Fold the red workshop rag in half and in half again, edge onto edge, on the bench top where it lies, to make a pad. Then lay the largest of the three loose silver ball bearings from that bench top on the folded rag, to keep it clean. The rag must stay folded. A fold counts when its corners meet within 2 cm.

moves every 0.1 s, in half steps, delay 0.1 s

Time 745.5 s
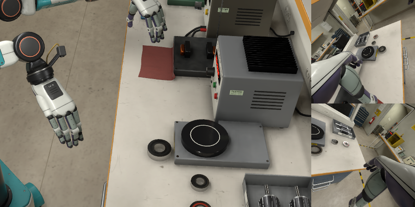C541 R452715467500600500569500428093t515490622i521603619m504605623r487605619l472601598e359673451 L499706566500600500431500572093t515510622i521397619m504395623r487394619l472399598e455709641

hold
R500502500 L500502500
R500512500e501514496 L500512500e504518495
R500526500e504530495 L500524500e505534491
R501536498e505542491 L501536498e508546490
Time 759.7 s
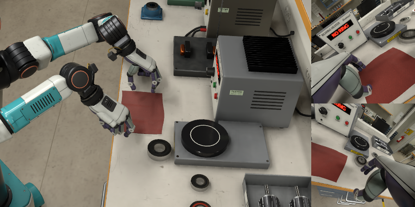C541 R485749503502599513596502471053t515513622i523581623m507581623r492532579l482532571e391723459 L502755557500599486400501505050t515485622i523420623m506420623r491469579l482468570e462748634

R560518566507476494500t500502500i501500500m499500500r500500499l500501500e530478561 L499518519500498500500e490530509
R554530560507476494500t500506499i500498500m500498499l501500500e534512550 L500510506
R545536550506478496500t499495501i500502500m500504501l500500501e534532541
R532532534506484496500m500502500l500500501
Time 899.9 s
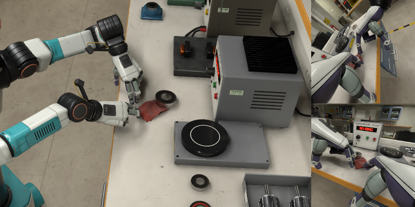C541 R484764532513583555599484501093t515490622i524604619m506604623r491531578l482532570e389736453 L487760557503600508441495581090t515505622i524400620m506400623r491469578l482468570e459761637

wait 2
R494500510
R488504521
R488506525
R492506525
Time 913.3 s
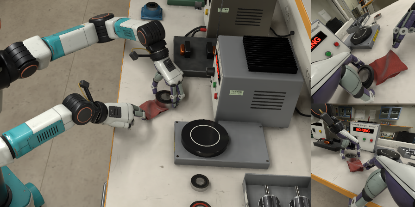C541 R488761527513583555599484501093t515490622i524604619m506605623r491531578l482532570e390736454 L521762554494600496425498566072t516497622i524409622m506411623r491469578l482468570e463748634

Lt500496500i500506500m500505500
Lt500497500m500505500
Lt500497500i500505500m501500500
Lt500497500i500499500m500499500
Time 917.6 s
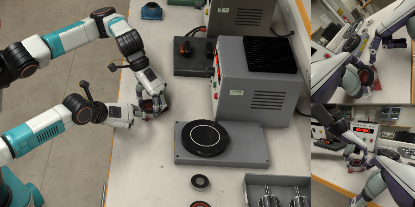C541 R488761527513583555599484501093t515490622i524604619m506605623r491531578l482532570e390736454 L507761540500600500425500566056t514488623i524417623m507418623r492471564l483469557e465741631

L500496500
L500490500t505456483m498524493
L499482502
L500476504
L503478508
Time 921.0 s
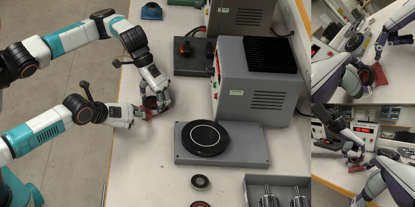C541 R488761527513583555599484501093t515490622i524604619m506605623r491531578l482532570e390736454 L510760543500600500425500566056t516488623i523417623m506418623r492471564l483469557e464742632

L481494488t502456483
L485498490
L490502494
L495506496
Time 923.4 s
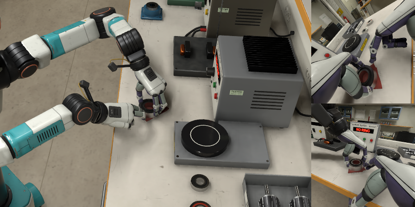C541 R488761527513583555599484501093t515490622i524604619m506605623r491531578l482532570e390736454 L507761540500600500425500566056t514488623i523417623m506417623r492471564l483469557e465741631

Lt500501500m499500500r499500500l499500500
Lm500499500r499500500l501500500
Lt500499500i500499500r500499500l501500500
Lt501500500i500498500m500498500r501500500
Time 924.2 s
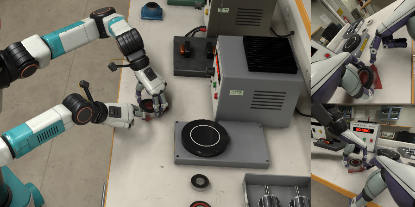C541 R488761527513583555599484501093t515490622i524604619m506605623r491531578l482532570e390736454 L507761540500600500425500566072t514496622i524409622m505409623r492472568l482469561e465741631

Ll500500503
Lm500497500r499497506l500499508
Ll500499506
Ll500499505
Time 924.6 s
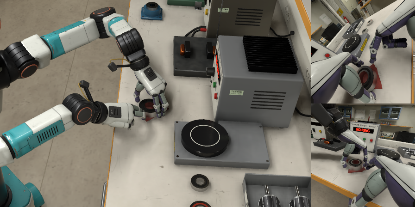C541 R488761527513583555599484501093t515490622i524604619m506605623r491531578l482532570e390736454 L507761540500600500425500566087t515503622i524402621m506401623r492469576l482469567e465741631

L499494502r500500501
L497484501
L497462503
L494438504
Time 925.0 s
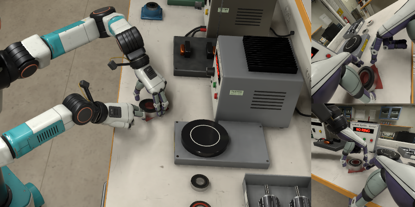C541 R488761527513583555599484501093t515490622i524604619m506605623r491531578l482532570e390736454 L507759541500600500425500566087t515503622i524402621m506401623r491468579l482468570e465740631

L485418516
L474404533
L462412548
L455430555
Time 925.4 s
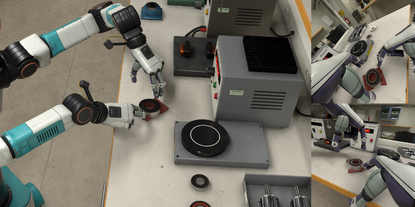C541 R488761527513583555599484501093t515490622i524604619m506605623r491531578l482532570e390736454 L503741546500600499424501566087t515503622i524402621m506401623r491468579l482468570e464734630

L459454551
L470472540
L482488523
L492496510
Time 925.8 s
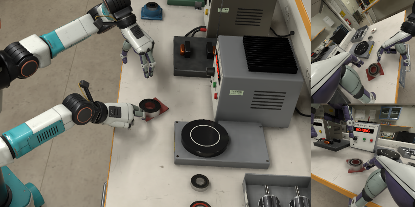C541 R488761527513583555599484501093t515490622i524604619m506605623r491531578l482532570e390736454 L495732555500600499425501566087t515503622i524402621m506401623r491468579l482468570e462737633

hold
hold
R489486489496502500500
R479472477490508505500
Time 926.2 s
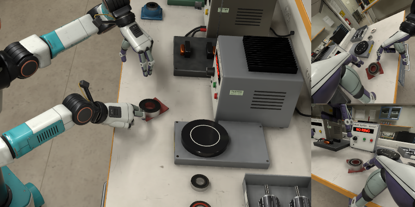C541 R488761527513583555599484501093t515490622i524604619m506605623r491531578l482532570e390736454 L495732556500600500425500566087t515503622i524402621m506401623r491468579l482468570e462737633

R469452462483514506500
R462438453477516508500
R459430450475518510500
R459426450473518509500
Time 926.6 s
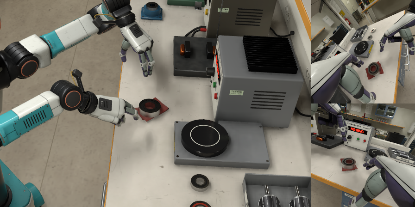C541 R481750518514590541599488492093t515490622i524604619m506605623r491531578l482532570e384725452 L495732556500600500425500566087t515503622i524402621m506401623r491468579l482468570e462737633

R464428454473518509500
R468436460477516508500
R478452468483512506500
R486468480489508506500
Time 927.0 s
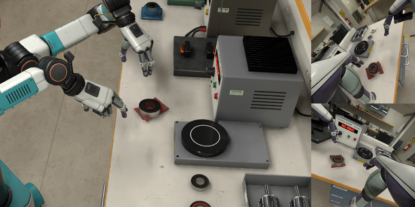C541 R474736507513597523598492481093t515490622i524604619m506605623r491531578l482532570e377709453 L495732556500600500425500566087t515503622i524402621m506401623r491468579l482468570e462737633

R495484492494504504500
hold
hold
hold
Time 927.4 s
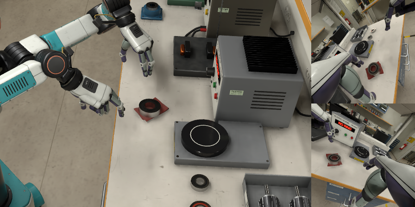C541 R473733505511598519598493479093t515490622i524604619m506605623r491531578l482532570e376706455 L495732556500600500425500566087t515503622i524402621m506401623r491468579l482468570e462737633

hold
hold
hold
hold
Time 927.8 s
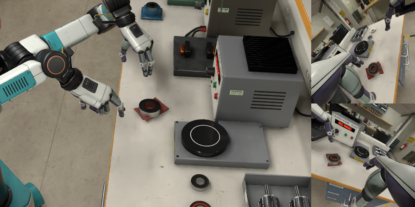C541 R473733505511598519598493479093t515490622i524604619m506605623r491531578l482532570e376706455 L495732556500600500425500566087t515503622i524402621m506401623r491468579l482468570e462737633

hold
hold
hold
hold
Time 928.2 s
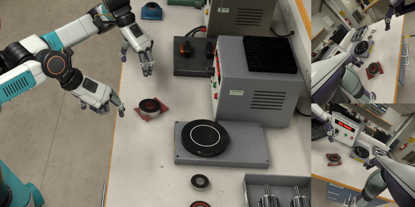C541 R473734505511598519598493479093t515490622i524604619m506605623r491531578l482532570e376706455 L495732556500600500425500566087t515503622i524402621m506401623r491468579l482468570e462737633

done
